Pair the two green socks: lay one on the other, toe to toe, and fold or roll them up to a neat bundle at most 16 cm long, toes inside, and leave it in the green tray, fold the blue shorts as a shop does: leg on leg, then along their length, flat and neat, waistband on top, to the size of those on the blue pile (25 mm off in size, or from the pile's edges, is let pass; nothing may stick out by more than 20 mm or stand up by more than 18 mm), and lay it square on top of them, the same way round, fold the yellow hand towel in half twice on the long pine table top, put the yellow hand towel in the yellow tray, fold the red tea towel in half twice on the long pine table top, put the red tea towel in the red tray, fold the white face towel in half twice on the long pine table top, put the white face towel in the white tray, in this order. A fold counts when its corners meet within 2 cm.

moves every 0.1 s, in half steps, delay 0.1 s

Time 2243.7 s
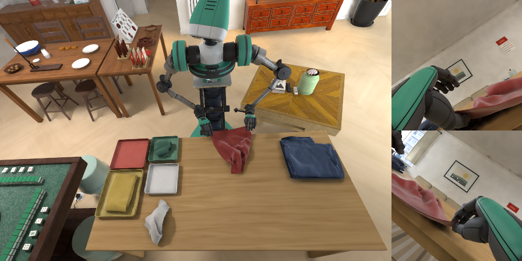C552 R502770455525567430522425437000t514553622i521565625m504565625r488563621l473565609e418730550 L565761452482540410507592540056t515489624i521418625m504417625r487417622l472415609e629704528

hold
hold
hold
hold
hold
hold
hold
hold
hold
hold
hold
hold
hold
hold
hold
hold
hold
hold
L502498499
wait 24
L502498499
hold
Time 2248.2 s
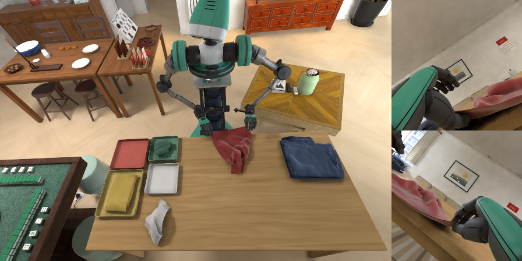C552 R502770455525567430522425437000t514553622i521565625m504565625r488563621l473565609e418730550 L565761452482540410507592540056t515489624i521418625m504417625r487417622l472415609e629704528

hold
hold
hold
hold
hold
hold
hold
L501500502
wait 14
L500498500
hold
hold
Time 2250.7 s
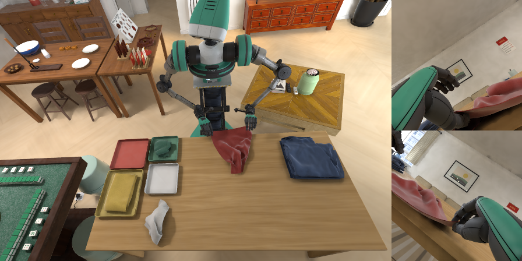C552 R502770455525567430522425437000t514553622i521565625m504565625r488563621l473565609e418730550 L565761452482540410507591540056t515489624i521418625m504417625r487417622l472415609e629704528

hold
hold
hold
hold
hold
L502498499
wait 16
L500500500500498500500
hold
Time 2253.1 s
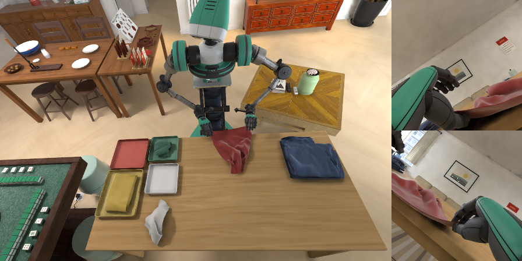C552 R502770455525567430522425437000t514553622i521565625m504565625r488563621l473565609e418730550 L565760452482540410507592540056t515489624i521418625m504417625r487417622l472415609e630703528

hold
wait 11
L502498499
hold
hold
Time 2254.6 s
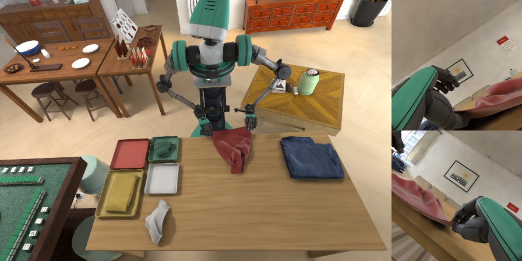C552 R502770455525567430522425437000t514553622i521565625m504565625r488563621l473565609e418730550 L566760452483540410507591540056t515489624i521418625m504417625r487417622l472415609e630704528

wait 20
L502500499
hold
hold
hold
L500498500
hold
hold
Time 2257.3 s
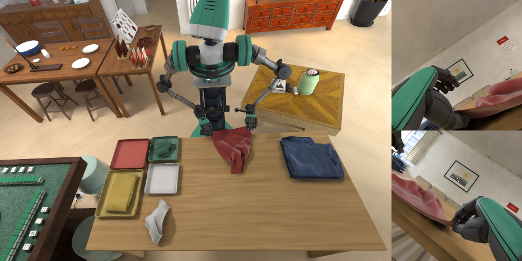C552 R502770455525567430522425437000t514553622i521565625m504565625r488563621l473565609e418730550 L566760451483540410507592540056t515489624i521418625m504417625r487417622l472415609e630703528

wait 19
L502498499
hold
hold
hold
hold
hold
L500500500
hold
hold
hold
hold
hold
hold
hold
hold
hold
hold
hold
hold
hold
hold
hold
L502498499
hold
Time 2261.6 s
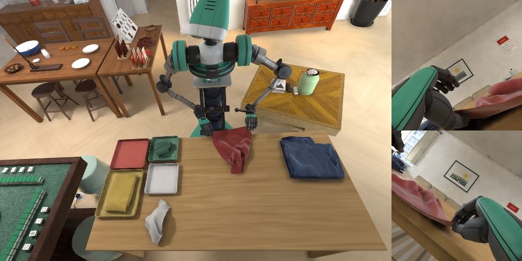C552 R502770455525567430522425437000t514553622i521565625m504565625r488563621l473565609e418730550 L566760451483540410507592540056t515489624i521418625m504417625r487417622l472415609e630703528

hold
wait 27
L500498500500498500500
hold
L500500500
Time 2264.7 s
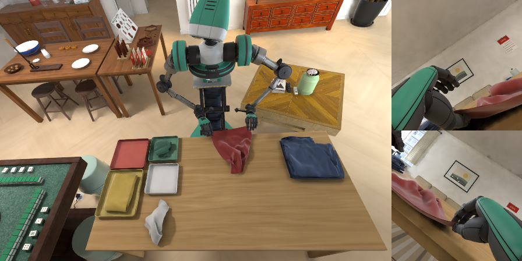C552 R502770455525567430522425437000t514553622i521565625m504565625r488563621l473565609e418730550 L566760451483540410507592540056t515489624i521418625m504417625r487417622l472415609e630703528

hold
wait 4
L502498499
hold
hold
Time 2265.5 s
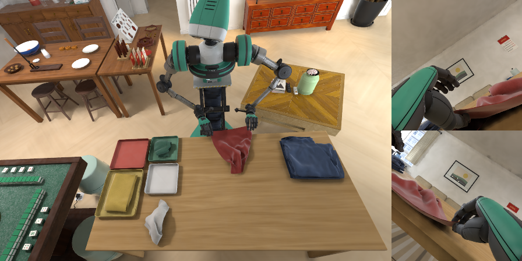C552 R502770455525567430522425437000t514553622i521565625m504565625r488563621l473565609e418730550 L567760451484540410507591540056t515489624i521418625m504417625r487417622l472415609e630703528

L501500502
hold
hold
hold
hold
hold
hold
hold
hold
hold
L500498500
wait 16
L502500499
hold
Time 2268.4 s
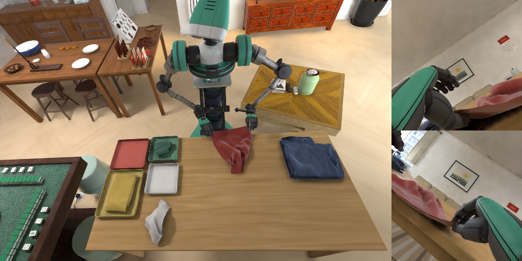C552 R502770455525567430522425437000t514553622i521565625m504565625r488563621l473565609e418730550 L567760451484540410507592540056t515489624i521418625m504417625r487417622l472415609e630703529

hold
L500498500
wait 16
L502498499
hold
hold
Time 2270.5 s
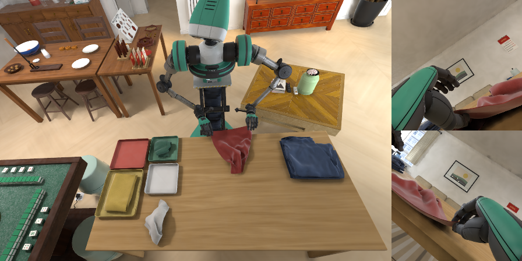C552 R502770455525567430522425437000t514553622i521565625m504565625r488563621l473565609e418730550 L567760451484540410507591540056t515489624i521418625m504417625r487417622l472415609e630702529

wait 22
L502500499
hold
hold
L500498500
hold
hold
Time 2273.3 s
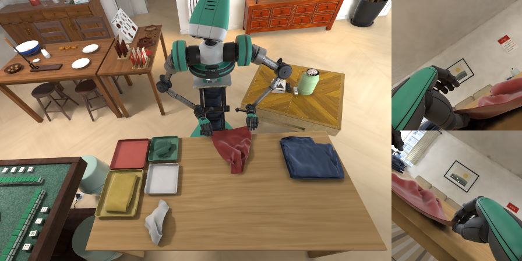C552 R502770455525567430522425437000t514553622i521565625m504565625r488563621l473565609e418730550 L568759451484540410507592540056t515489624i521418625m504417625r487417622l472415609e630702529

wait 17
L502498499500498500500
hold
L500500500
hold
hold
hold
hold
L500498500
hold
hold
hold
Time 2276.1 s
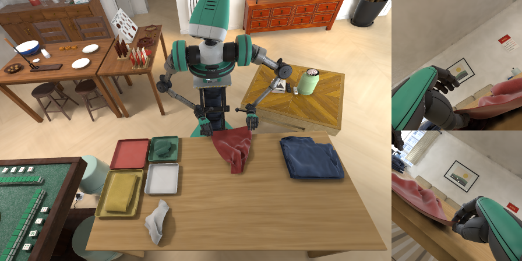C552 R502770455525567430522425437000t514553622i521565625m504565625r488563621l473565609e418730550 L568759451484540410506592540056t515489624i521418625m504417625r487417622l472415609e630702529

hold
hold
hold
L502500499
hold
hold
hold
hold
hold
hold
hold
hold
hold
hold
hold
hold
L500498500
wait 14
L502498499
hold
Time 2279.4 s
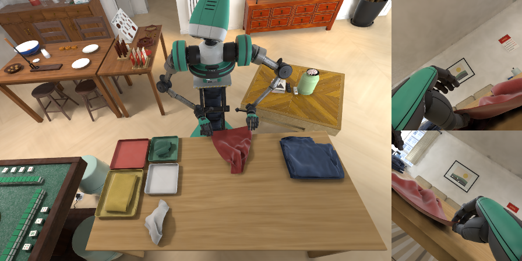C552 R502770455525567430522425437000t514553622i521565625m504565625r488563621l473565609e418730550 L568759451484540410506592540056t515489624i521418625m504417625r487417622l472415609e630702529

hold
L501500502
hold
hold
hold
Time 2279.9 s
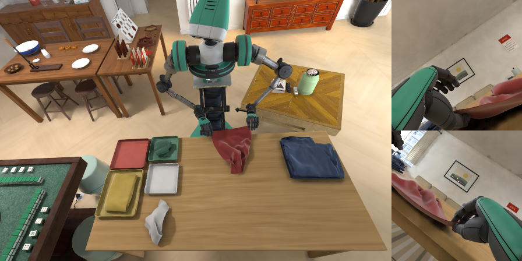C552 R502770455525567430522425437000t514553622i521565625m504565625r488563621l473565609e418730550 L568759451484540410506592540056t515489624i521418625m504417625r487417622l472415609e631702529

hold
hold
hold
hold
hold
hold
hold
hold
hold
hold
hold
hold
hold
hold
hold
hold
L502498499
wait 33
L502498499
L502498499500498500500
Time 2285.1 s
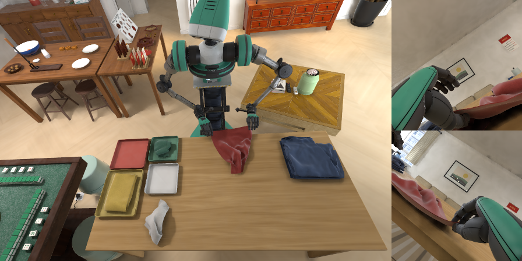C552 R502770455525567430522425437000t514553622i521565625m504565625r488563621l473565609e418730550 L569759451484540410506591540056t515489624i521418625m504417625r487417622l472415609e631702529

hold
hold
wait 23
L502498499
hold
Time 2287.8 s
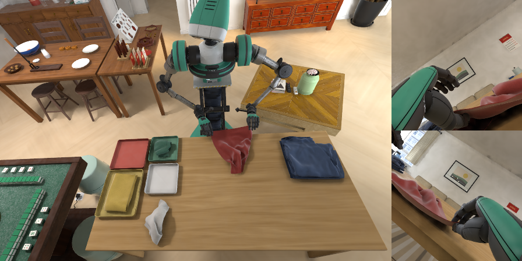C552 R502770455525567430522425437000t514553622i521565625m504565625r488563621l473565609e418730550 L569759451485540410506591540056t515489624i521418625m504417625r487417622l472415609e631702529

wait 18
L502500499
hold
hold
hold
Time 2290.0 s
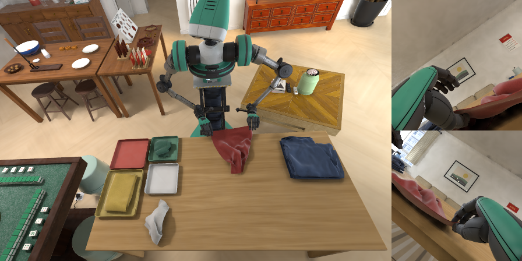C552 R502770455525567430522425437000t514553622i521565625m504565625r488563621l473565609e418730550 L569758450485540410506591540056t515489624i521418625m504417625r487417622l472415609e631701529

hold
hold
L500498500
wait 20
L502500499
hold
hold
hold
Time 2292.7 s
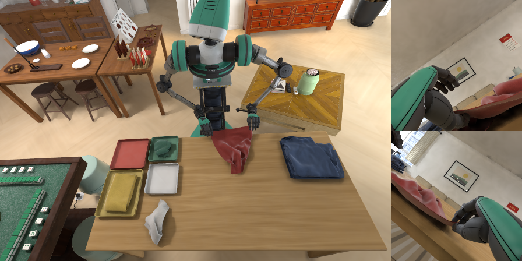C552 R502770455525567430522425437000t514553622i521565625m504565625r488563621l473565609e418730550 L570758450485540410506592540056t515489624i521418625m504417625r487417622l472415609e631701529

hold
hold
hold
hold
hold
hold
hold
L501498502
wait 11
L500498500500498500500
hold
hold
